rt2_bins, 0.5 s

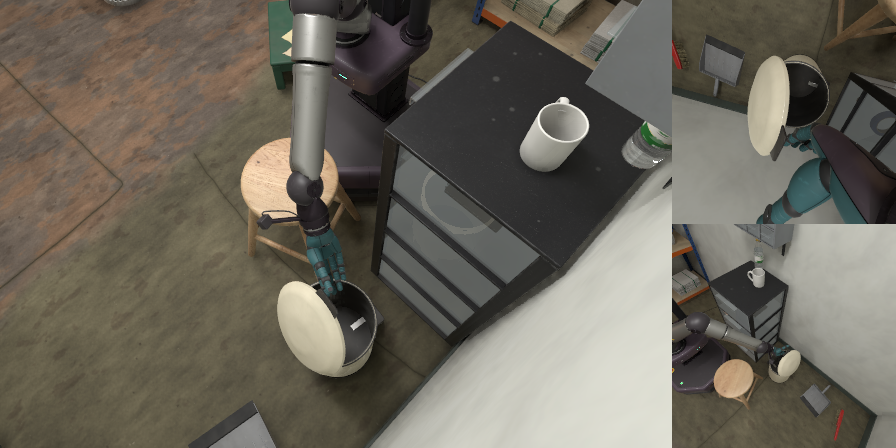R 597 488 627, 43 88 -21, -9 -19 -98, 96, tips 15 -12 123, 21 98 126, 4 106 125, -13 107 122, -28 104 102. Camera 736 711 1565, -25 -32 -91, -72 70 -4

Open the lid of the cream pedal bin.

0 137 126 134 129 126 123 0 128 128 128 127 128 128 128 128 128 128 128 128 128 128 128
